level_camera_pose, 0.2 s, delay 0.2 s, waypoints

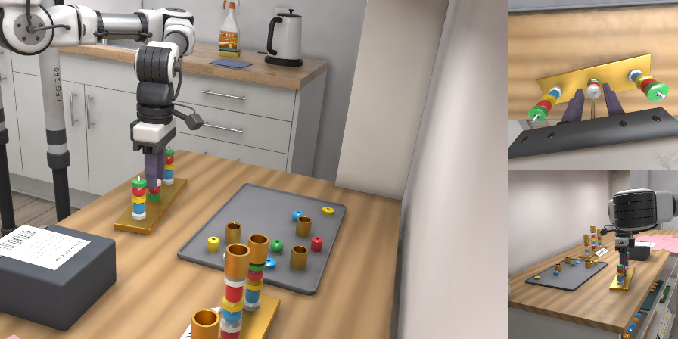R -164 374 844, 1 100 0, -14 1 -99, 35. Base. Camera 436, 3 37 93, 100 -9 0
R459594461501600500486501401035 B500500500

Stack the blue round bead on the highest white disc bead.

R459587461501600501486501401035
